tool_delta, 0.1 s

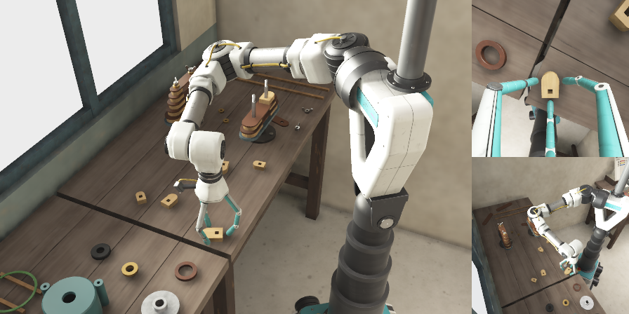R -84 1033 953, 0 100 0, 50 0 86, 60, tips 0 -36 199, 31 18 200, -31 18 200. Base. Camera 1051, -2 63 78, 100 3 0

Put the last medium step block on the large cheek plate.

R500500505500500500499t500501501i500500500m500500500 B500500500
